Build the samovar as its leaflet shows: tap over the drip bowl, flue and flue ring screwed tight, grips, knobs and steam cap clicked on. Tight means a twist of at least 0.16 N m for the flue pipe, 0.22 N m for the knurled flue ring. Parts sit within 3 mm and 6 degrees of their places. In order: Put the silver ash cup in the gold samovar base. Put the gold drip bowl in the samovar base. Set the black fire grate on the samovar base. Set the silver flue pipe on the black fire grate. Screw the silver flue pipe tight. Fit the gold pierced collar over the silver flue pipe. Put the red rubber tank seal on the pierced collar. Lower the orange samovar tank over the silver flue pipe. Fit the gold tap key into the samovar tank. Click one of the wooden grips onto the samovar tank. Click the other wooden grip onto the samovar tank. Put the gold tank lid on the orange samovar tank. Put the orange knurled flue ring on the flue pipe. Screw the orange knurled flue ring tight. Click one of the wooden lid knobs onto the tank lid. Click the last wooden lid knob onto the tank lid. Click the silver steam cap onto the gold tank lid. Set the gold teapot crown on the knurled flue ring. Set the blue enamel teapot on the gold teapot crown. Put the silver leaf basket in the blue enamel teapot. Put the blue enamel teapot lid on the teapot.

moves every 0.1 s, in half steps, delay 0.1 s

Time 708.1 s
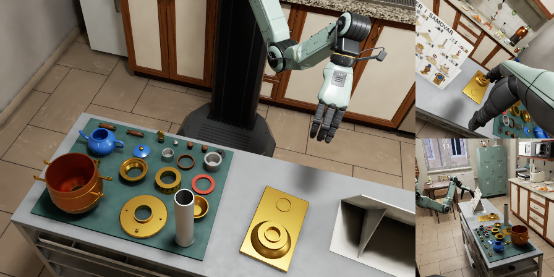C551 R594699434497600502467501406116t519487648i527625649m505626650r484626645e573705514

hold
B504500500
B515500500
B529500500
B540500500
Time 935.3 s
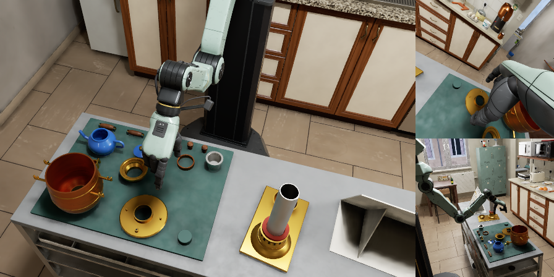C551 R476717403500600500464500407069t520496648i520616650m508552590r486549580e505708498

R478496500
R490498498
R496498499
hold
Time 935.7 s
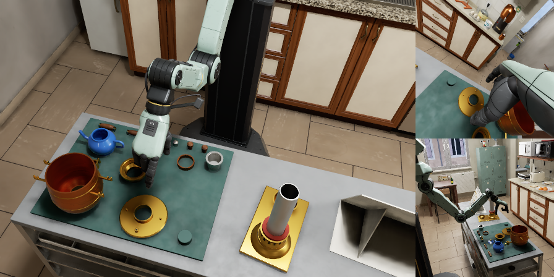C551 R472716403497600501466500406069t520496648i520616650m508552590r486549580e503707498

hold
R502500501500498500500
hold
R500500500
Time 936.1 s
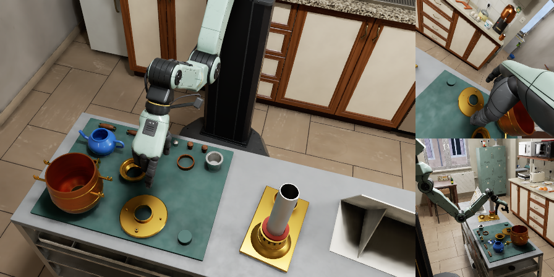C551 R472716403497600501467500406069t520496648i520616650m508552590r486549580e503707498

hold
Rt500495500i501507498m499502506r500500501
Rt500483496i503520491m498514525r499501515
Rt500471487i505529484m497553544r497530547
Rt500468481i506527483m498586534r496582550
Rt499477483i505515489m499586509r498601524
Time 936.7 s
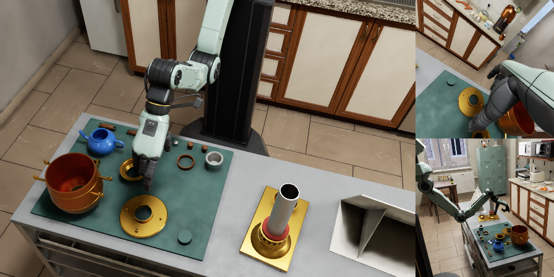C551 R472716403497600501467500406116t520473641i523640638m505584629r485561616e503707498

Rt500489489i503511491r500574496
Rt500496494m500521491r502527491
Rr501511493
Rt500501500i500498502m500499502r500501501
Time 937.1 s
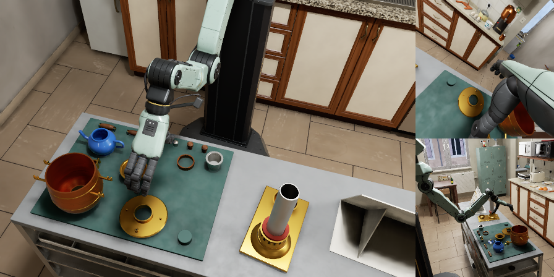C551 R472716403497600501467500406116t520456626i527654627m505655627r484650626e503707498

R494500500t500506504i500494506m500494506r500497504
R487500499t500508509i500491509m500491509r500491509
R477500500t500511510i500490509m500489509r500490509
R465500502500498500500t500511509i500489509m500489509r500489509
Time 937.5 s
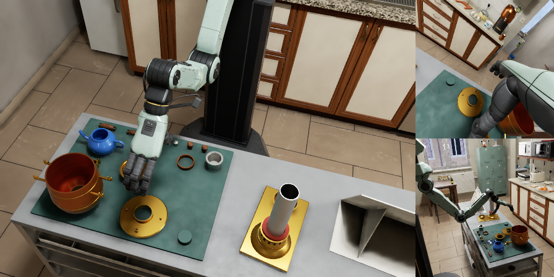C551 R471716403497600501467500406116t520461630i527649632m505650633r484649630e503707498

R452500501500496500500t500511506i500489508m500489508r500489508
R442502500500496500500t500507504i500489508m500489508r500489507
R435502501500496500500t500505502i500489507m500489507r500489507
R433500502500496500500t500503502i500488506m500489506r500489505
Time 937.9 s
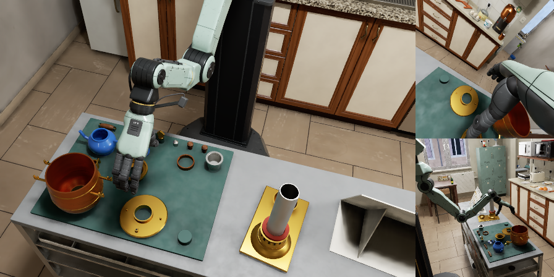C551 R459717403497600502470501405116t520475640i527634644m505634645r484633642e495703497

R432502504499496502500t500503502i500488504m500489503r500489503
R430502504499496502500t500505503i500489502m500489501r500489501
R429502501500496500500t500508504i500492501m500489500r500489500
R430500499498496499500t500509505i500492501m500489501r500489500
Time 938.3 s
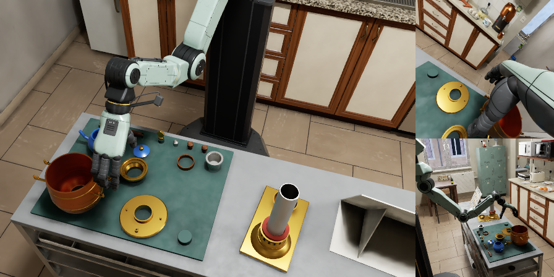C551 R443717404497600502473501404116t520481644i527619650m505620649r484619646e486699496

R432502500497496501500t500510504i500491500m500489500r500489500
R431502502499496502500t500510502i500489500m500489500r500489500
R433504507t500510501i500490500m500489500r500495500
R434508509t500509500i500495500m500495500r500495500
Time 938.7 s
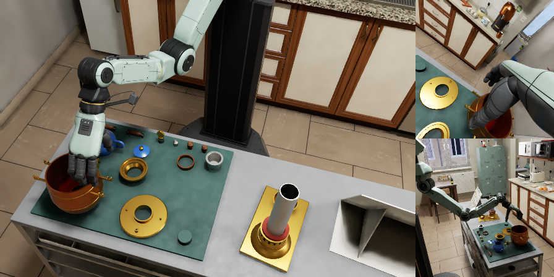C551 R430718403497600502476501403097t520492648i527608650m505607650r484606645e480694495

R437508515t500509500i500495500m500496500r499496500
R440510516t500510500i500496500
R453518512t500510500
R469524510t500506500
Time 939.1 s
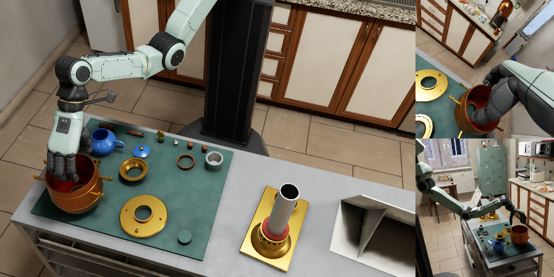C551 R414720407497600502476501403076t520505649i527600650m505600650r483600645e471689496

R481526504t500506500
R491526501t500505500i500497500m500498500
R496522500t500501500i501500500m500499500
R498516499t500501500i500501500m500501500
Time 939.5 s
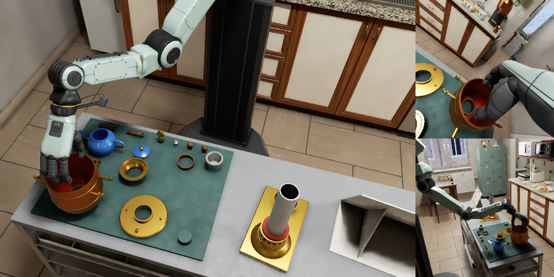C551 R410726408497600502476501403067t520513649i527598650m505599650r483600645e470689497

R501510498m500501500
hold
R503502499
hold
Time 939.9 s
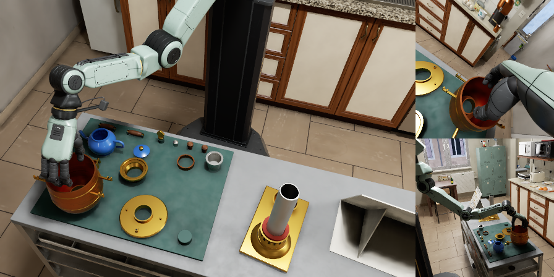C551 R410728407496600501476501403069t520513649i527600650m505600650r483600645e471689497

R500500500
hold
Rt500502500i500499500m500498500r500498500
R500502500t500505500i500495500m500495500r500495500
R502508501t500505500
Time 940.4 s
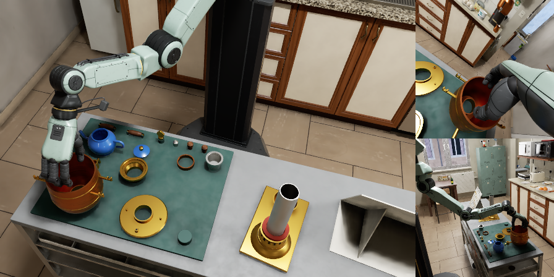C551 R410728407496600501476500403067t520513649i527599650m505599650r483599645e471689497

R502514501t500505500i500495500m500495500r500495500
R500516500i500498500m500499500
R500516500t500512499i500493499m500497499
R500518500t500501500i500499500m500499500
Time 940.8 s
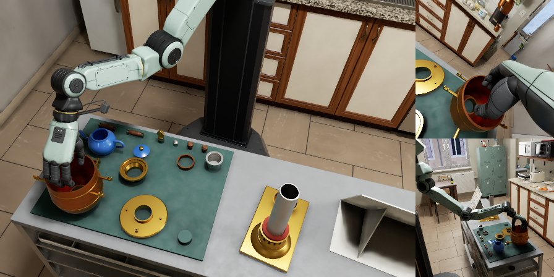C551 R410731407496600501476501403056t520519649i527594650m505594650r483594646e471690497

R500518500t500505500i500496500m500497500
R500516500t500495500i500502500m500500501
R500512500
R499508502t500496500m500501500
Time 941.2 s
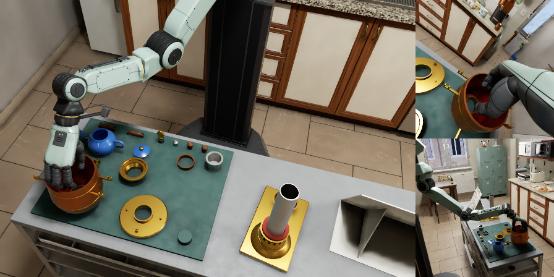C551 R410735407496600501476501403051t520522648i527591650m505592650r483593646e471690498

hold
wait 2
Rt500496500i500504500m500504500r500503500
Rt500493500i500507500m500507500r500507500
Rt500490500i500510500m500510500r500510500
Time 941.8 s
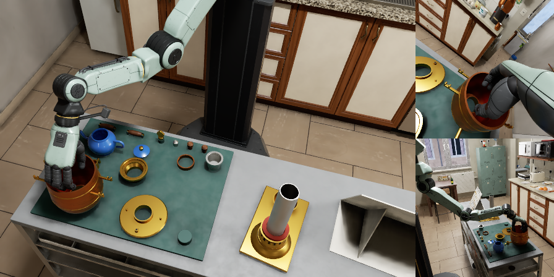C551 R410736407496600501476500403058t520518648i527595650m505595650r483595646e471691498

Rt500489500i500511500m500510500r500511500
Rt500489500i500511500m500511500r501510500
R501500498t500489500i500511500m500513500r500513500
Rt500484500i500510500m500518499r500517499
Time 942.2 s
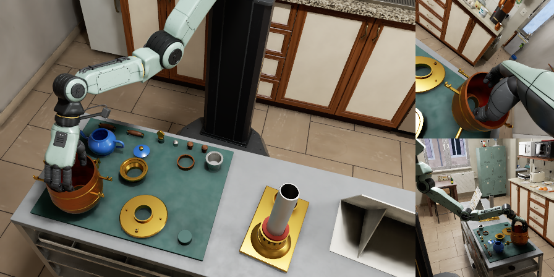C551 R410735408496600501476501403078t519509649i527608650m505604650r484604646e471691498

Rt501480499i500508500m500521499r500518499
Rt503477497m499521498r499518497
Rt504476495m499521497r499519496
Rt505474494m499521496r498519496
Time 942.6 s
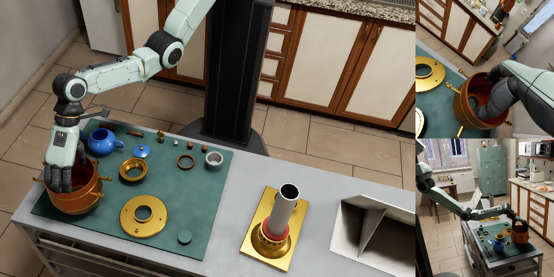C551 R410735408497600502476502403088t516507651i527618650m506610651r485612647e471690498

Rt506470493m498522496r498519495
Rt507466493m498523496r497519495
Rt508463491m498524495r497519494
Rt510461490m498525495r497520494
Rt511459488m497526494r496521494
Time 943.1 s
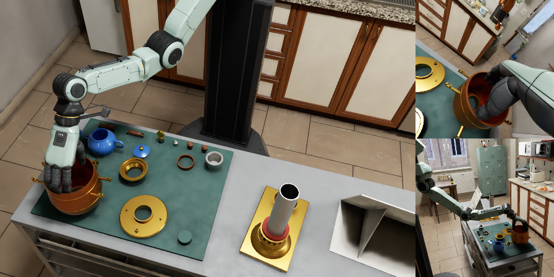C551 R410735407496600502476501403088t515508651i527618650m506612651r485615647e471690498

Rt511457487m497527494r496521494
Rt511455485m497527494r496520494
Rt511454484m497528493r496520494
Rt513452482i500503500m497533492r496524493
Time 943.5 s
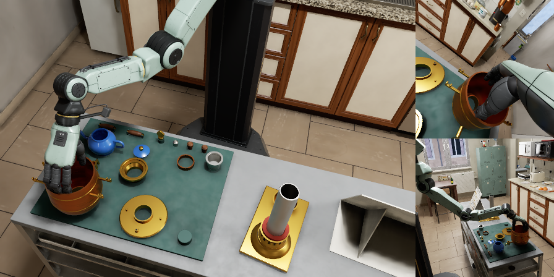C551 R410735407495600501476499403091t517506651i527618650m506613651r484616646e472691498

Rt514449480i500506500m497538491r496529492
Rt514449479m497540489r496530491
Rt515448479m497540488r496530490
Ri500501500m496540487r495530489
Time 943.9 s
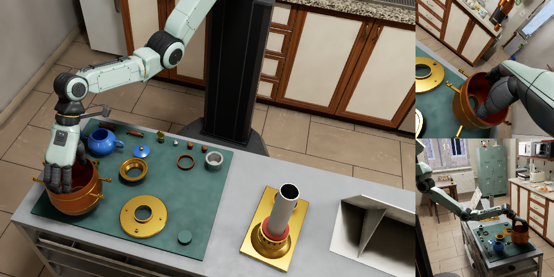C551 R410735408496600501476500403094t517507652i527624649m506616652r484619647e472691498

Rm496540486r495530489
Rt515444478r495529488
Rt517444478
Rr495529487
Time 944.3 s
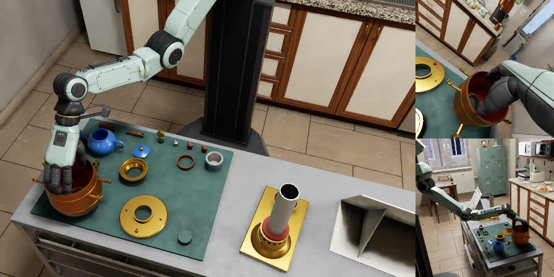C551 R410735407496600501476500403093t518510652i527624649m506620652r484623647e471691498

Rt518444478
hold
Rr494529487
hold
hold
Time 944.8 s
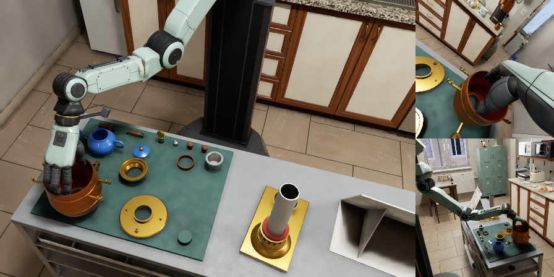C551 R410735407496600502476501403092t519512652i527624649m505622651r484624646e471690498

Rm495535487
R501504498
R501502498t515442478
R503500499r494529486
R502496501t514442478
R500492500t515442478m495534487
R500488500t514442478
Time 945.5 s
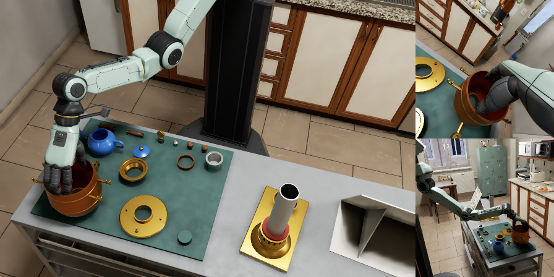C551 R410735408497600502476501403092t519513653i527624649m505622651r484624646e471690498

R501484498
R501482498
R500482500t513441478m496532487
R500484500t512441478r494529487
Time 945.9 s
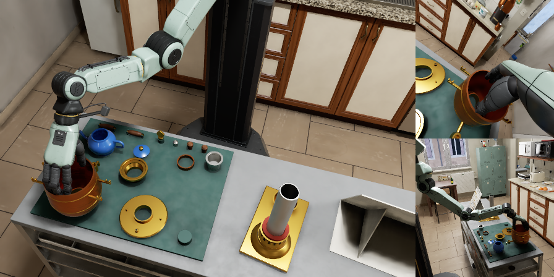C551 R411733407497600502476501403092t520513653i527624649m505623651r484625645e471690498

R500486500t511441478
R502488501
Rt512441478
Rt513441478r494527487
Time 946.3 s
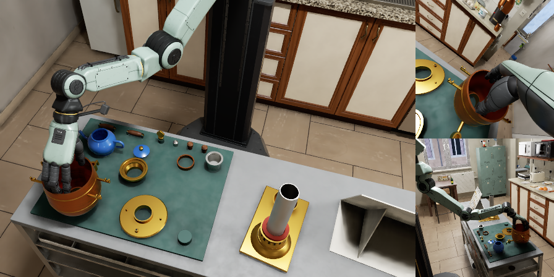C551 R410732407497600502476501403091t519514653i527624649m505623650r484626646e471690498

hold
Rt513441478
hold
R501482503
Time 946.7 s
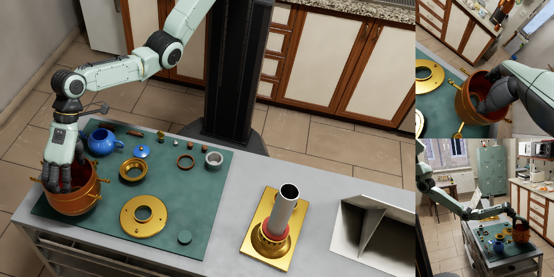C551 R410732407497600502476501403091t518514652i527624649m505624650r484627645e471690498

R501464503t512441479r494526488
R500450500
R500448500
R500460500t514440479
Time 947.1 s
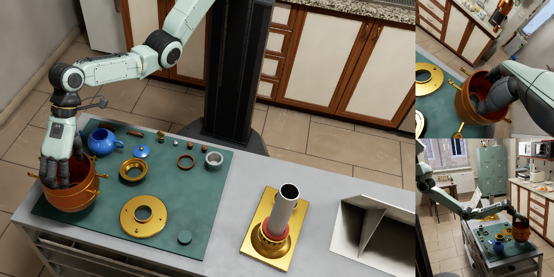C551 R410724407497600502476501403089t518516652i527624649m505623650r483626645e470688497

Rt512439478m496533488
R499492502t513438478r495526488
Rt512439477r495526488
hold
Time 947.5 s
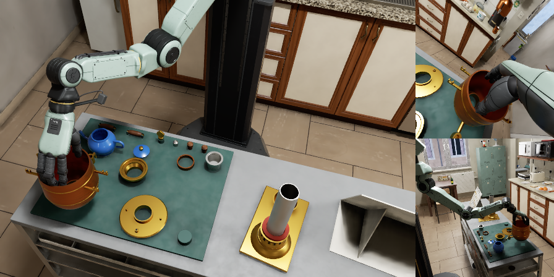C551 R410722407497600502476501403092t518514652i527624649m505624650r483626645e470687496

R502494501t510440477r495525489
Rt512440477
Rt513440477
Rt515441477m497532487
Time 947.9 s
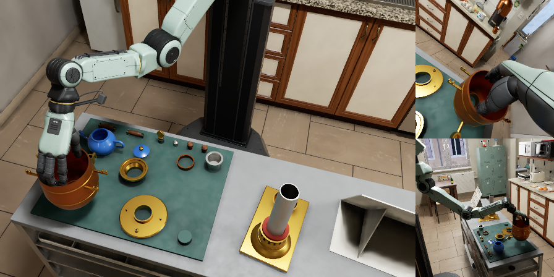C551 R410722407497600502476501403091t518514653i527624649m505624650r483627645e470687496

Rt515440477r496523489
Rt515440478
Rt514445478r496526489
Rt503480490m500497502r500499501
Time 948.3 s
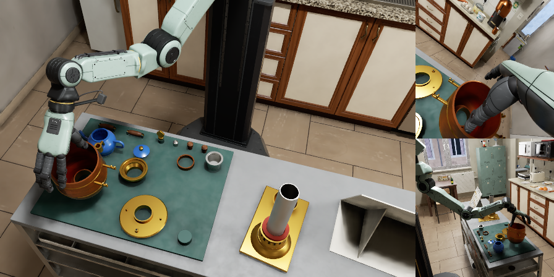C551 R410721407496600501476500403116t532462636i527624650m502654639r480648635e470687496

Rt491518510m502480509r504481509
Rt490526514m503478509r504479509
Rt491523510m502482506
Rr501494502
